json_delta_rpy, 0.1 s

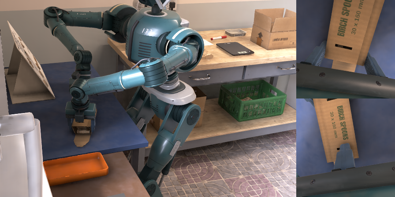R 378 -24 58, 20 33 -92, 79 -62 -4, 0. L 447 81 26, -16 -22 -96, -77 63 -1, 77. Base. Camera 1181 1336 888, -58 -68 -44, -78 63 6

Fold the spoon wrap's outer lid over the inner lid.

{"right": {"position": {"x": -1.8, "y": 1.5, "z": 0.7}}, "left": {"position": {"x": -1.0, "y": 0.9, "z": 0.0}, "rotation": {"roll": 0.2, "pitch": -0.2, "yaw": 0.0}, "grip": 0.63}}
